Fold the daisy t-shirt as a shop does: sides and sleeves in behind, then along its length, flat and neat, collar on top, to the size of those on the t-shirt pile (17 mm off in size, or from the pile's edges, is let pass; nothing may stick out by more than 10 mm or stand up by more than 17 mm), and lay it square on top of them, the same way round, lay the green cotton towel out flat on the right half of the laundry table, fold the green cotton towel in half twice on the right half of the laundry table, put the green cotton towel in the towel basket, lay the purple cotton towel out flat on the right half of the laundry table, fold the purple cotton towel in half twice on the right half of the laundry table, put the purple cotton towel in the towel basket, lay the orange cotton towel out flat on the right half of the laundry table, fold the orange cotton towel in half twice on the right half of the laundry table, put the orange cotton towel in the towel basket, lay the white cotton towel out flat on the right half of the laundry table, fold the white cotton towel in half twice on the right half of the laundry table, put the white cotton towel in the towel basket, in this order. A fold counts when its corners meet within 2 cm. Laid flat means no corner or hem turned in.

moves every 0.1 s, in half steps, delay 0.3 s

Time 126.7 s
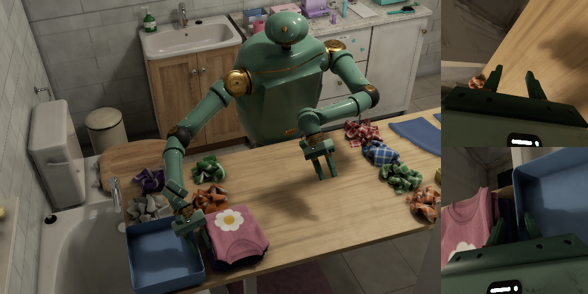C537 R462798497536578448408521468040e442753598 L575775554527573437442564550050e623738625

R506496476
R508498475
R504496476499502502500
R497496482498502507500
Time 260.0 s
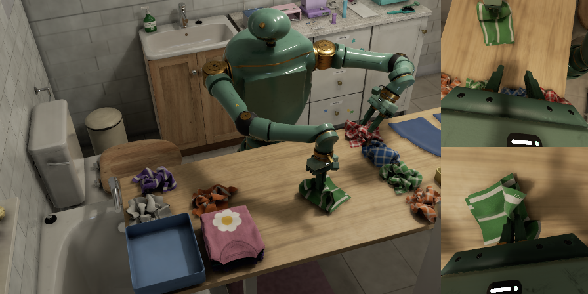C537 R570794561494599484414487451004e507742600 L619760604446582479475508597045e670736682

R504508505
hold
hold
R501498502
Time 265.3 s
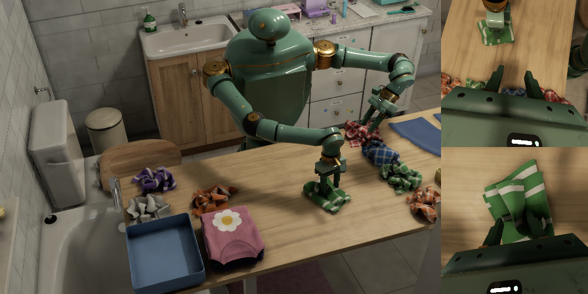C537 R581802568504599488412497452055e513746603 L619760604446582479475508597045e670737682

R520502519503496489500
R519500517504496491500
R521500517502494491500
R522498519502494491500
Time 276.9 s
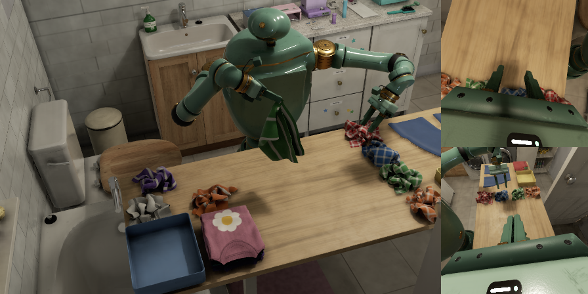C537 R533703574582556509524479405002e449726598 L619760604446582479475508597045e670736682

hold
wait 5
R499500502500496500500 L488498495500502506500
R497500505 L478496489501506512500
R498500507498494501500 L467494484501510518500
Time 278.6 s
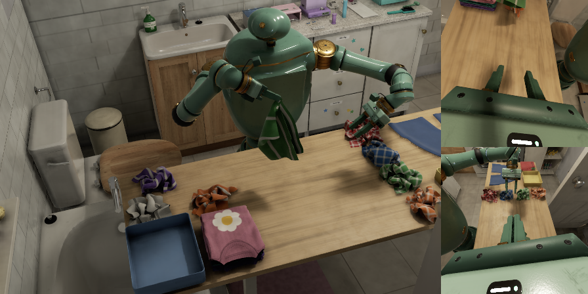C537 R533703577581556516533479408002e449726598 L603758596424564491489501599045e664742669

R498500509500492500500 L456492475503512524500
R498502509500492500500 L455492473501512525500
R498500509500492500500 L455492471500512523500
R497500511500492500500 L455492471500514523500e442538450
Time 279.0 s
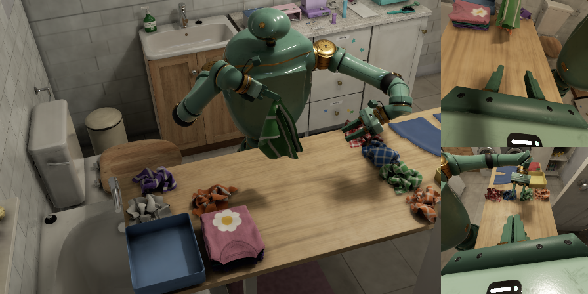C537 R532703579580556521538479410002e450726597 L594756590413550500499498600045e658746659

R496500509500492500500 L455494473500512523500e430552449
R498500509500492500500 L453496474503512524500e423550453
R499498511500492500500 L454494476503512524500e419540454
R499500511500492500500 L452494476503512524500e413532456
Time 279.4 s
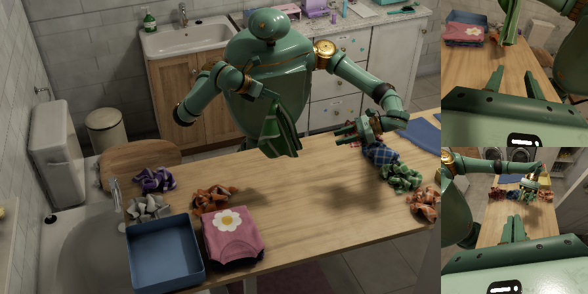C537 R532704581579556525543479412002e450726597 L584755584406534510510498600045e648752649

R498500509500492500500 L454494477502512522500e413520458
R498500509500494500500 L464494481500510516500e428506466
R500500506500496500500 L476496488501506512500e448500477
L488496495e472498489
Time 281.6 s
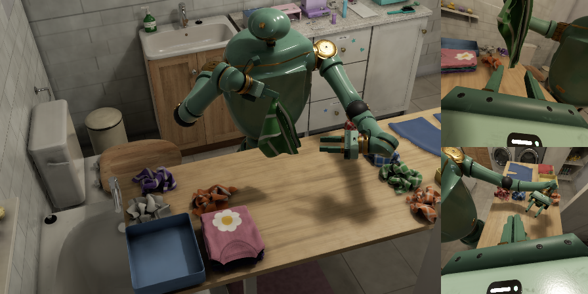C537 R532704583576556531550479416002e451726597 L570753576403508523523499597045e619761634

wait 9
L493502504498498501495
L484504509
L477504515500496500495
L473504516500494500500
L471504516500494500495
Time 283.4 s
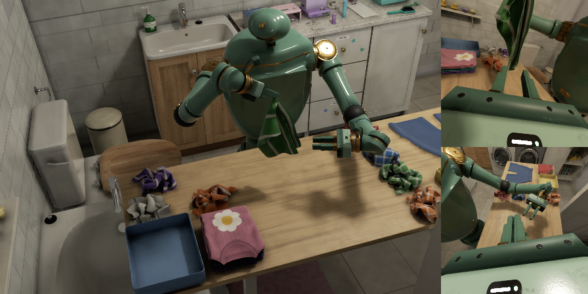C537 R532704583576556531550479416002e451726597 L563754579402509519519500598031e618769638

L473500508
L473500508
L473502508
L474500509
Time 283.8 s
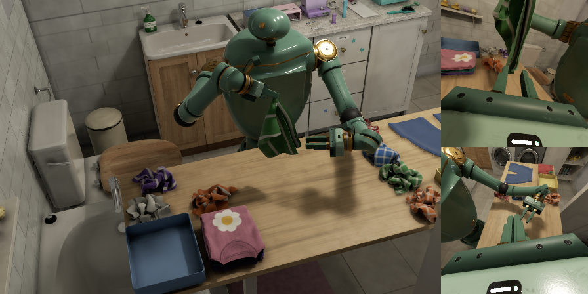C537 R532704583576556531550479416002e451726597 L556755581402509517517500599027e615774640

L474500509
L477500506
L484498502
L492498502
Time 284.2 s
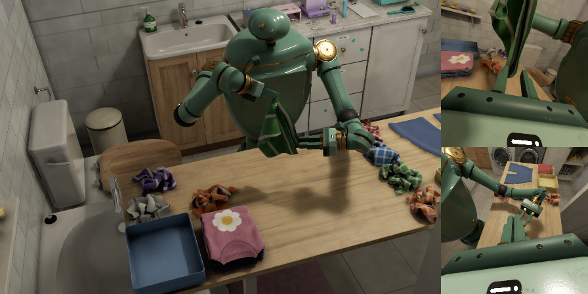C537 R532704583576556531550479416002e451726597 L551755582402509517517500599027e612776641

hold
hold
hold
hold
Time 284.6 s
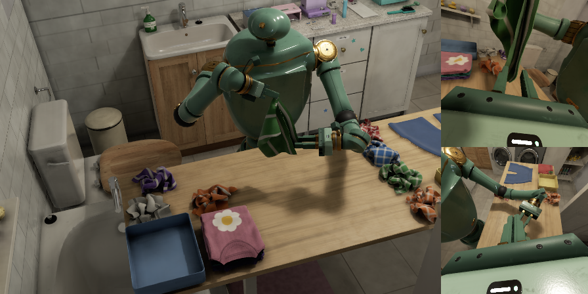C537 R532704583576556531550479416002e451726597 L548755583402509517517500599027e610777641

hold
L501500502
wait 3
L501500502500500500474
hold
hold
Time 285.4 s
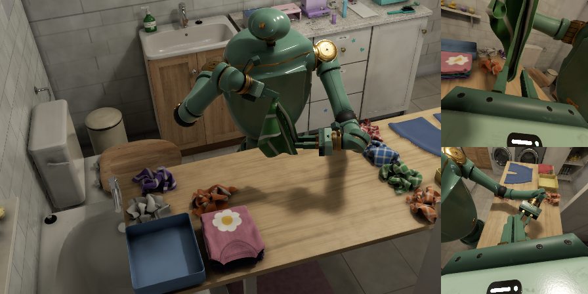C537 R532704583576556531550479416002e451726597 L549755583402509517517500599027e610777641

hold
hold
hold
hold
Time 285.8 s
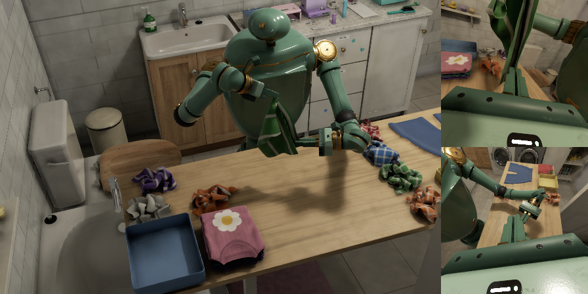C537 R532704583576556531550479416002e451726597 L549756583402509517517500599002e611777641

hold
hold
L498500501
hold
L499500502
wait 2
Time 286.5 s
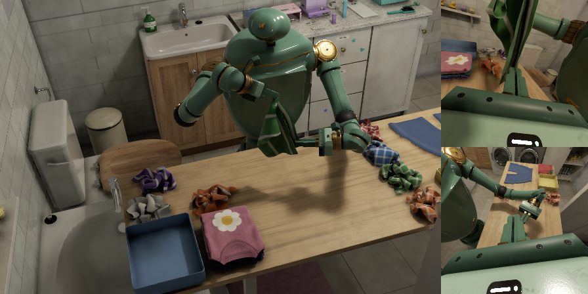C537 R532704583576556531550479416002e451726597 L549756583402509517517500599002e610777641

hold
R500500500500502500500 L509494504498494494500
R501500498499506498500 L520488505497490488500
R503500495499508498500 L534482503493486483500
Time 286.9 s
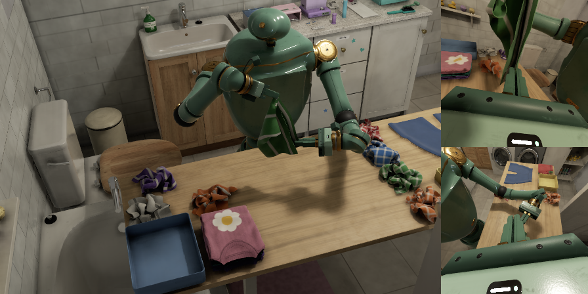C537 R532704583576556531550479416002e451726597 L548756583402509517517500599002e610777641

R503502489501508498500 L541476499492484479500
R504502484502508499500 L545470496494484479500
R503502482500508500500 L544468494495486481500
R503502481498508499500 L542470493494486479500
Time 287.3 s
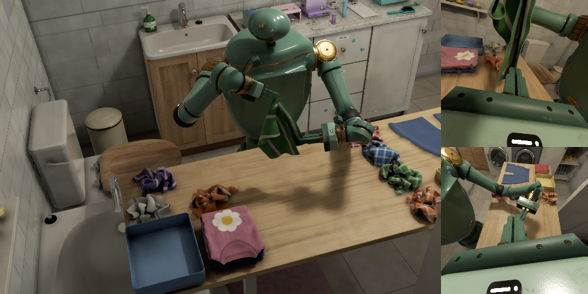C537 R532704582578556528546479414002e450727597 L554753583402518508509502600002e615777642

R505504480499508496500 L540470493493486475500e533464493
R506508478497508497500 L542468488494486472500e534456488
R505510474497508497500 L544466486496486470500e536446488
R506512469497508497500 L547466483496484470500
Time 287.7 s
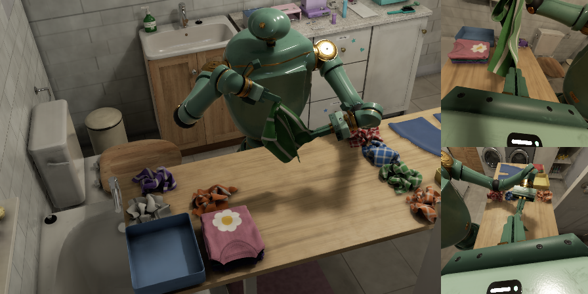C537 R533705578580555523540478411002e451728597 L563747582406534496498505600002e624771642

R507514465496508495500 L549464482496484470500
R509516464495508495500 L547464483495486468500
R509518466495508497500 L543462484495486468500
R508516469497508497500 L537464485494486471500
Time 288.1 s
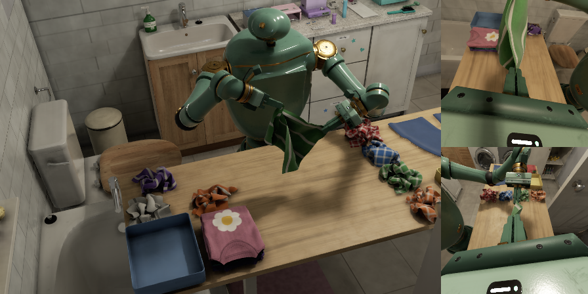C537 R534708571583553518535476409002e452730597 L573740578417553485489510599002e632760639

R506514471495506495500 L535468484494486472500
R505514472495504495500 L531470483492486473500
R503514472495504495500 L529470484492488471500
R503514474493504496500 L529470484492488471500
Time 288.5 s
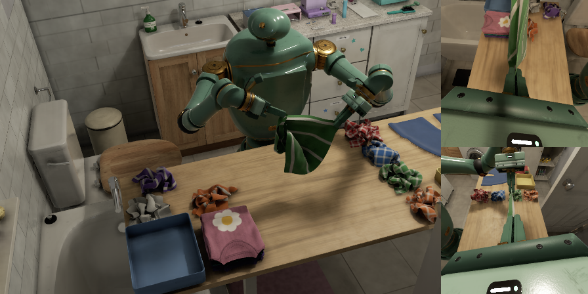C537 R536711564585551512529472408002e454733596 L582732574432569475482517597002e637746637

R501518475493504498500 L527468486492486471500
R501518473493504498500 L527468486491486469500
R499518473493504496500 L527470484491486469500
R496514478493504498500 L521476488493488475500
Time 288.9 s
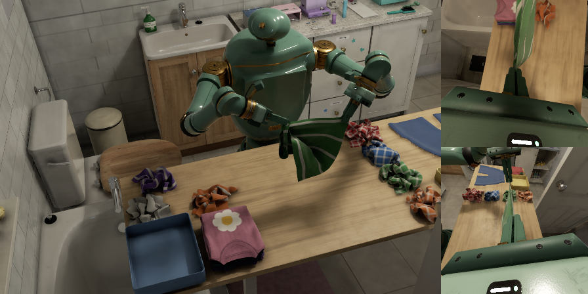C537 R537715558587548508526467409002e456737596 L587726570450580466478527594002e637734636

R493510483 L517484493495492481500
L514490498
hold
hold
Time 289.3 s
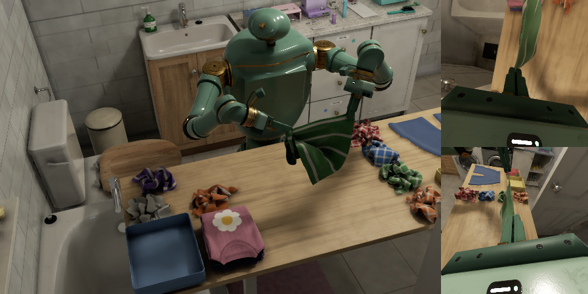C537 R539719553589545505524463410002e458740596 L591721567469585458476536590002e636725635

hold
hold
hold
hold
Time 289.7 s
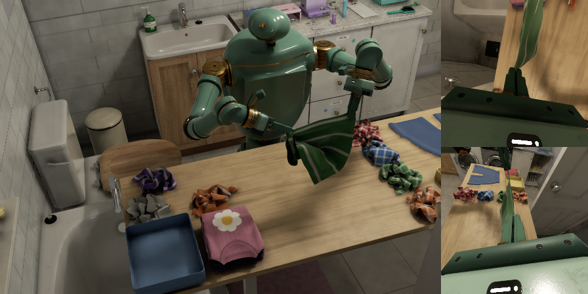C537 R539719553589545505524463410002e458741596 L591720567471585457477537590002e635723635

hold
hold
hold
hold
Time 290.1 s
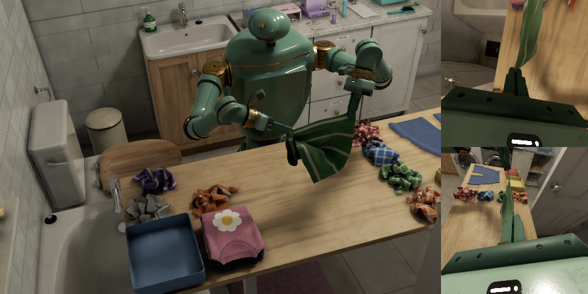C537 R539719553589545505524463410002e458741596 L591720567471585457477537590002e635723635

hold
hold
R487494499499502504500 L505502503503502503500
R487490504502502506500 L499508504505504511500e499518498
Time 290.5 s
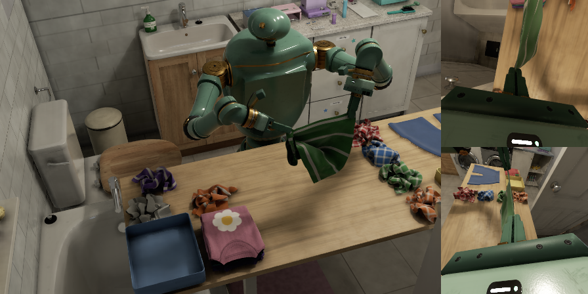C537 R539719553589545505524463410002e458741596 L591720567471585457477537590002e635723635

R485484513505500509500 L488518510506508521500
R486482523505498509500 L475526513508512527500
R487478529504498507500 L469532515508514527500
R490476530506496507500 L467534515506512528500
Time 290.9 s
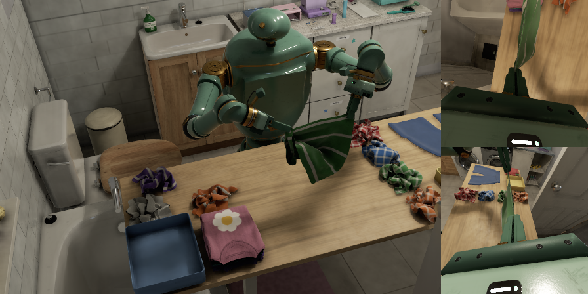C537 R539718554588546506524464410002e458740596 L590721567465584460477534591002e635725634

R492478531505494505500 L466532518506514529500
R494480531505494505500 L466528518507516531500
R493480533505494503500 L462532519507516531500
R491482536505492503500 L460534521507516531500
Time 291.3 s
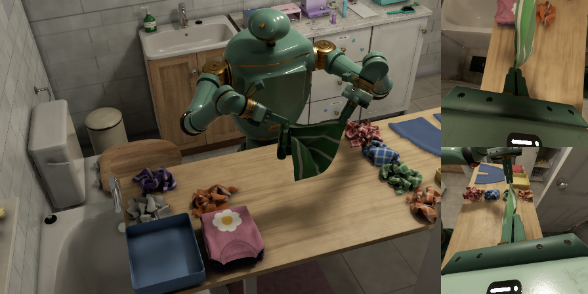C537 R536714559586551509528469409002e456735596 L583728570445577468479525595002e635735635

R492482538505492503500 L458536526507516531500
R492480538504494505500 L456534527507514531500
R492480538504494505500 L456532527507514531500e470570512
R492482540505492503500 L455532525507516531500
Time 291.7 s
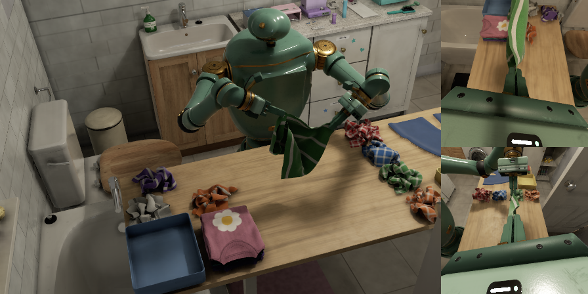C537 R535710566584552515533473409002e454732596 L576735574426564479486516598002e634747636

R493486535505492503500 L458532520507516531500
R494490529503494503500 L463532517506514529500
R492492523503494503500 L466528514505514526500
R492492523502494501500 L468526511506512521500
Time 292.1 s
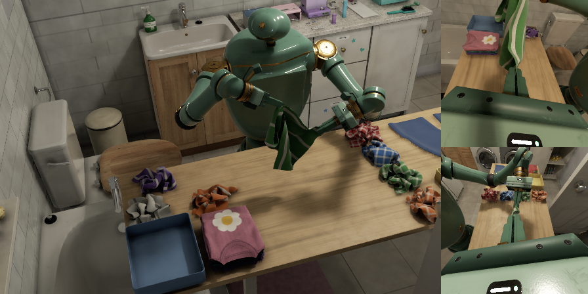C537 R534706574582554521538477410002e452729597 L566743580411546491494509599002e629762639

R493494521500494500500 L469524509505510519500
R495496520498492501500 L471524506505510519500
R495496520501492502500 L470524504505512519500
R497496518501492502500 L468522505506512521500
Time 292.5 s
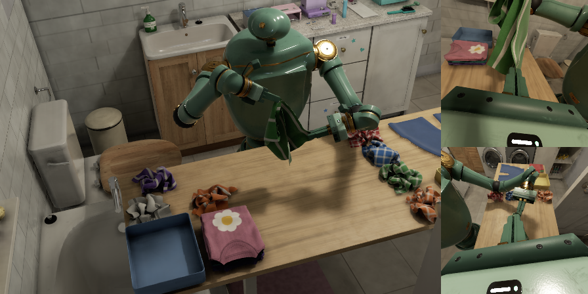C537 R532705579580555525542479412002e450727597 L559749582404528501502504600002e622772641

R497496511501494502500 L474516503505510517500
R500498506500496500500 L482510501504508513500
R501498504500498500500 L490502501502504508500
hold
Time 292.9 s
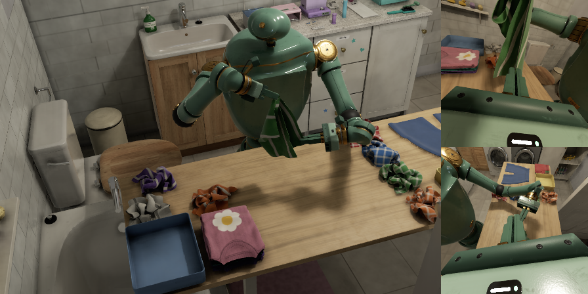C537 R531704582578556529547479414002e450727597 L552754583401513510510500599002e615777642

R499498502
L501500502
L501500502500502500500
hold
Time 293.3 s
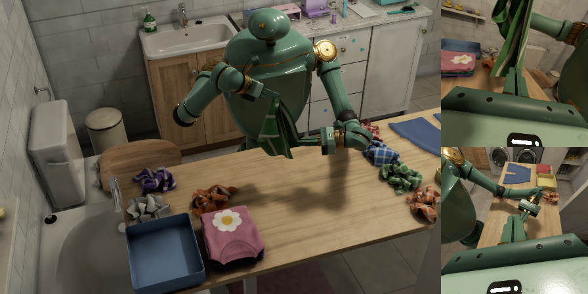C537 R531704583577556530548479415002e450726597 L551755583401509513513500599002e612778642

hold
hold
hold
L502498501500500500526
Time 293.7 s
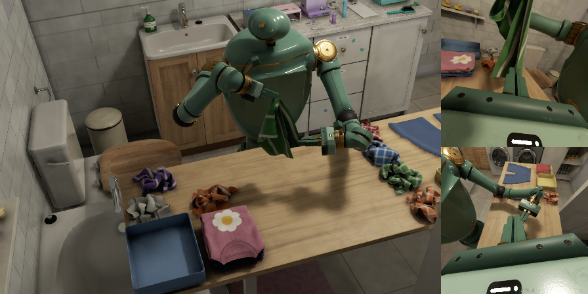C537 R531704583577556530548479415002e450726597 L551755583401509513513500599002e612778642

L504498501
hold
L506500498
L513500496
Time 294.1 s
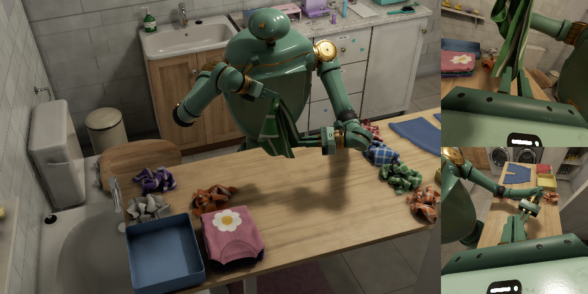C537 R531704583577556530548479415002e450726597 L551755583401509513513500599027e612778642

R500498500 L523498494
L530496488
L535496484
L537496483
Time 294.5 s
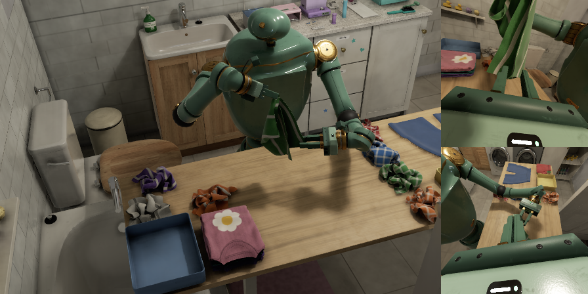C537 R531704583577556530548479415002e450726597 L553755582401509513513500599028e613777642

L535496484
L522496490
R499498502
hold
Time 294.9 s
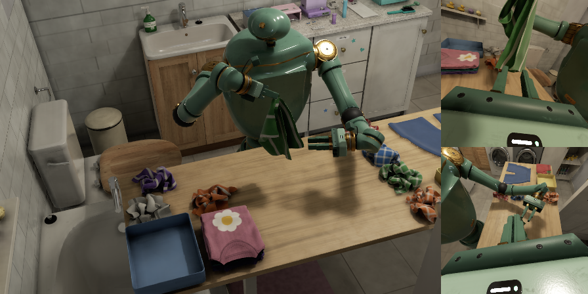C537 R531704583577556530548479415002e450726597 L561754578401509513513500599028e616773640

hold
hold
hold
hold
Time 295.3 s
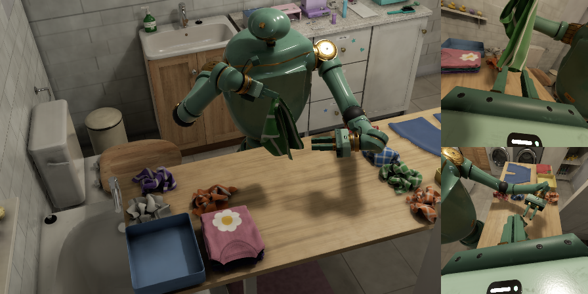C537 R531704583577556530548479415002e450726597 L563754577401509513513500599028e618771639

hold
hold
hold
hold
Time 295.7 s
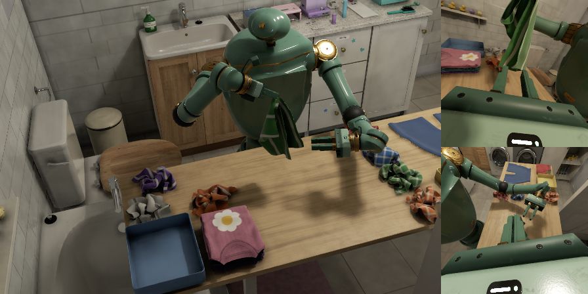C537 R531704583577556530548479415002e450726597 L562754577401509513513500599028e618771639

hold
hold
hold
hold
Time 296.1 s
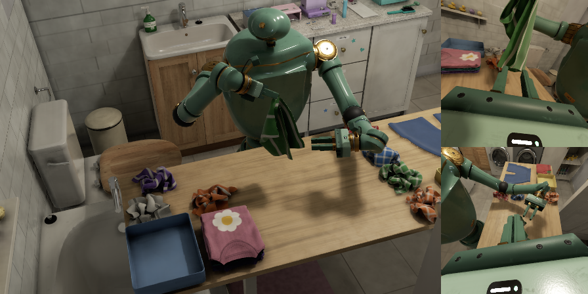C537 R531704583577556530548479415002e450726597 L562754577401509513513500599028e618771639

hold
hold
hold
hold
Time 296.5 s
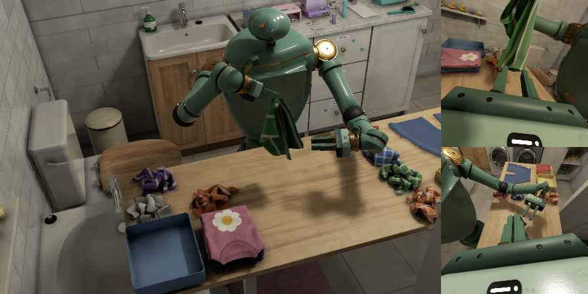C537 R531704583577556530548479415002e450726597 L562754577401509513513500599028e617771639

hold
hold
hold
hold
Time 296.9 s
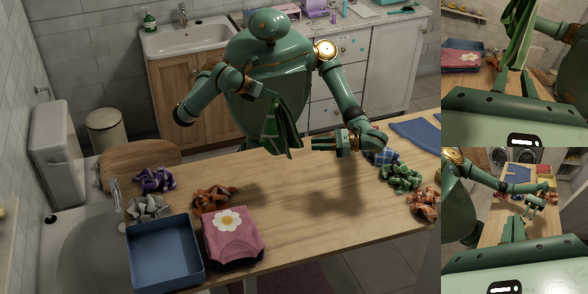C537 R531704583577556530548479415002e450726597 L562754577401509513513500599028e617771639

hold
hold
hold
hold
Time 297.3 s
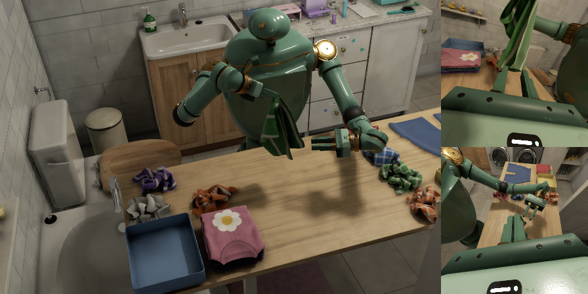C537 R531704583577556530548479415002e450726597 L562754577401509513513500599028e618771639

hold
hold
hold
hold
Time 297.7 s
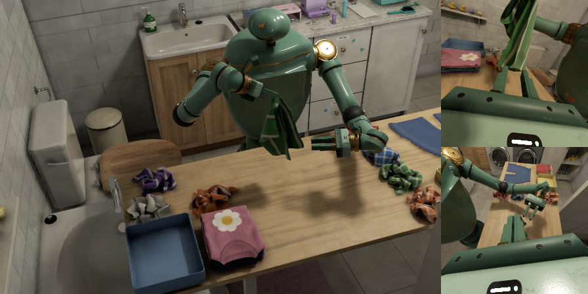C537 R531704583577556530548479415002e450726597 L562754577401509513513500599028e618771639

hold
hold
hold
hold
hold
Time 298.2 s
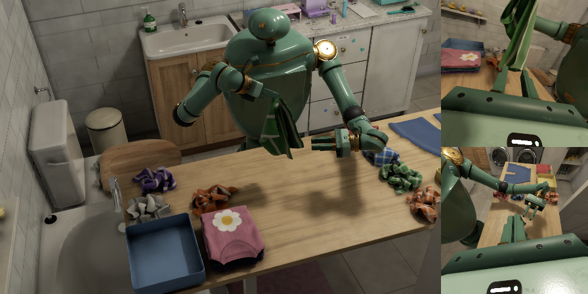C537 R531704583577556530548479415002e450726597 L562754577401509513513500599028e618771639

hold
hold
hold
hold
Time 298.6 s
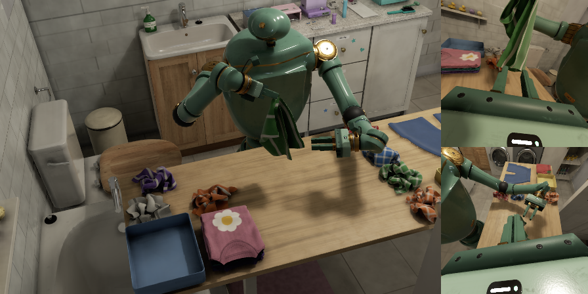C537 R531704583577556530548479415002e450726597 L562754577401509513513500599028e618771639

hold
Re496494501
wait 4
L500504494500500500514
L501508483500502500500
L500512471
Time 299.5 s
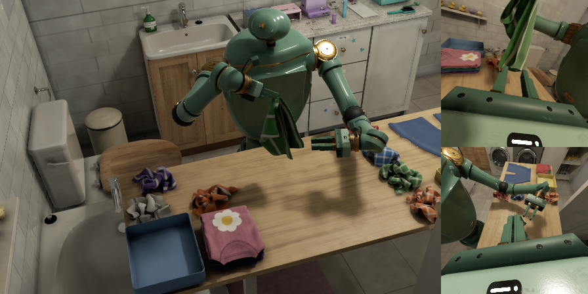C537 R531704583577556530548479415002e449725598 L562754577401509513513500599028e618771639

L498514463498504501500
L494516462500504500500
L488516466499504498500
L476514480499504498500
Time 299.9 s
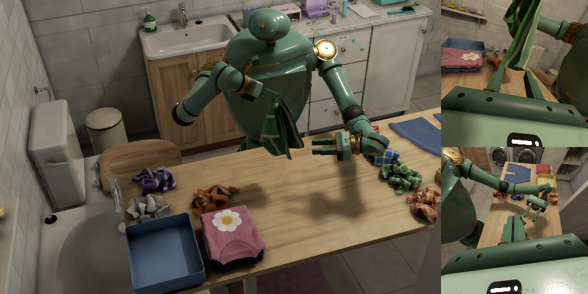C537 R531704583577556530548479415002e449726598 L563756574401508514514500599042e616768636

L462508492
L455504504
L456502512
L460502513
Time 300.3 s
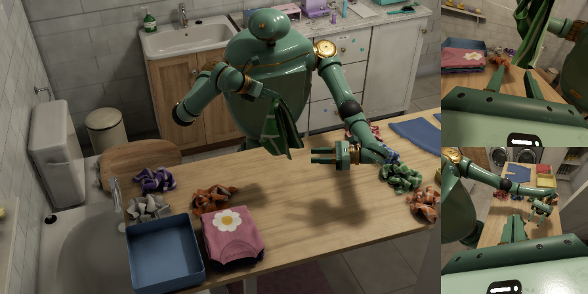C537 R531704583577556530548479415002e449726598 L560759567402508518518500598042e609757629

L464502512
L466500512
L468500511
L469502509
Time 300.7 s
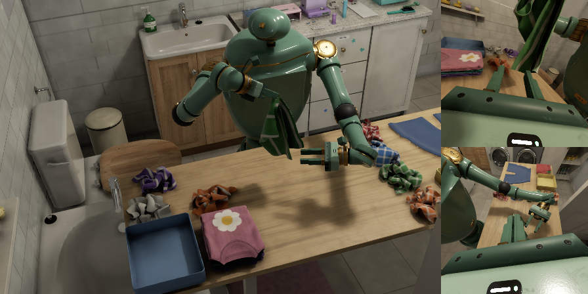C537 R531704583577556530548479415002e449726597 L551760568402509518518500598042e606762631

L469504507
L474502505
L483502507
hold
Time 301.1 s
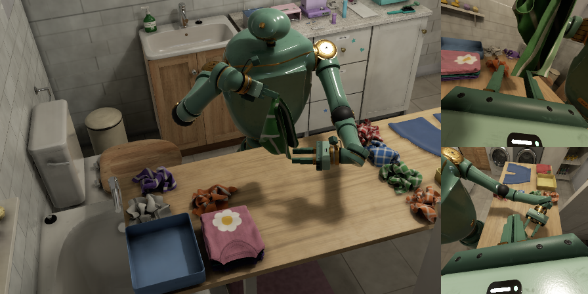C537 R531704583577556530548479415002e449726597 L544761570402509518518500598042e603766632

hold
hold
hold
hold
